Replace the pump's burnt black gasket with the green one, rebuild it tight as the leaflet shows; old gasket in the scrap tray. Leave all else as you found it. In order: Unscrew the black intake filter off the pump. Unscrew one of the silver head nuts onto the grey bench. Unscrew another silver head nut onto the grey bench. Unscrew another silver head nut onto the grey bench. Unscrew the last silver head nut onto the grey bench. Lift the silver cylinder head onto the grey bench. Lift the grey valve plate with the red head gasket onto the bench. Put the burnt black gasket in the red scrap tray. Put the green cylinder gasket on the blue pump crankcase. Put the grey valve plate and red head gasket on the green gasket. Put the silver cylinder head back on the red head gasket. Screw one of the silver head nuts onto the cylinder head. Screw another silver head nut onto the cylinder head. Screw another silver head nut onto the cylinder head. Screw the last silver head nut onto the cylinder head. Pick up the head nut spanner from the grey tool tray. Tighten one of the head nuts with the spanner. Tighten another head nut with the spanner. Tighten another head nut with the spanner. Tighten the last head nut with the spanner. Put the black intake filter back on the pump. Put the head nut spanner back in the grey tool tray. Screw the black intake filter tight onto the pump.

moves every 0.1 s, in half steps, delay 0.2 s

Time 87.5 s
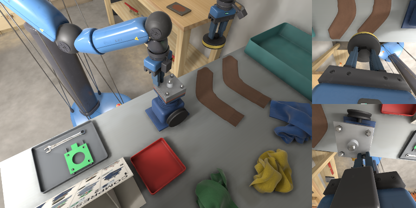C555 R502631366500600500453500412012e427595384 L568624428500600500407500463036e495577460

R497498502500386500500
R497498502500388500500
R496498501500388500500
R496498501500386500500
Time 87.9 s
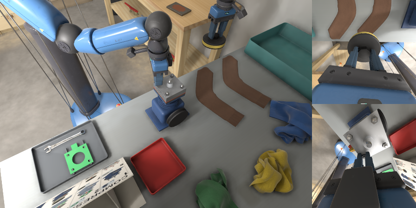C555 R502631366500600500537500407012e427595384 L567624428500600500407500463036e495577460

R496498501500386500500
R496498501498388501500
R497498499498388501500
R497498499500386500500
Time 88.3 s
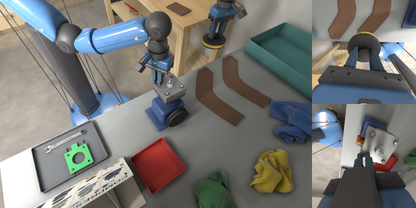C555 R502631366500600500595500469012e427595384 L568624428500600500407500463036e495577460

R497498499500386500500
R498498501500388500500
R498498501500388500500
R498498501500396500500
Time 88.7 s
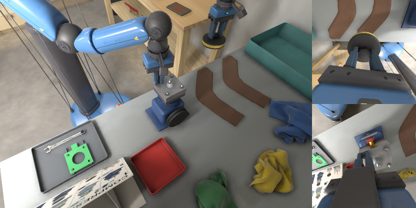C555 R502631366500600500585500553012e427595384 L567624429500600500407500463036e495577460

R498498501500436500500
R498498501500478500500
hold
hold
